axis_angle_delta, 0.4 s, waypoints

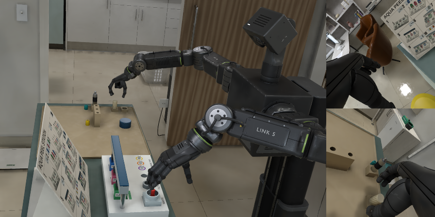R 456 -663 112, 0 2 -100, 85 -53 -1, 47, tips 12 10 104, 20 69 105, 6 69 105, -9 33 56, -18 33 50. L 453 342 290, 0 0 -100, -100 0 0, 81, tips 13 10 103, 18 -89 104, 3 -90 105, -11 -90 102, -24 -88 86. Base. Camera 709 1143 836, -24 -89 -39, -97 21 11

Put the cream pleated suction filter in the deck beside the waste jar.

right position: 0.4 -4.9 -1.8; rotation: -0.11 0.00 -0.99 7.6; gripper: 4.7; thumb: 0.0 0.0 0.0; index: 0.0 0.0 0.0; middle: 0.0 0.0 0.0; ring: 0.0 0.1 -0.1; little: 0.0 0.0 -0.1
left position: 0.0 0.0 0.0; rotation: -0.80 0.59 -0.01 0.1
base: 0.0 0.0 0.0
